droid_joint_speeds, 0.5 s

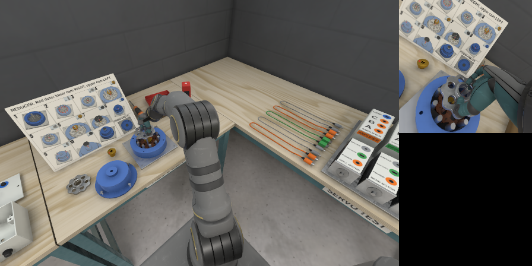R joints 26 31 10 92 35 29 -38, 590 -87 110, 2 25 -97, 100 -6 0, 21, tips 13 16 91, 14 61 92, 5 38 53. Torso joints 515. Base. Camera 1 104 670, 52 -47 -71, -67 -75 0

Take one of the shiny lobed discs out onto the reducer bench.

[-0.06, 0.07, -0.22, -0.35, -0.16, 0.19, 0.37, 0.93, 0.000, 0.000, 0.000, 0.000, 0.000, 0.000, 0.000, 0.000, 0.000, 0.000, 0.000, 0.000, 0.000]
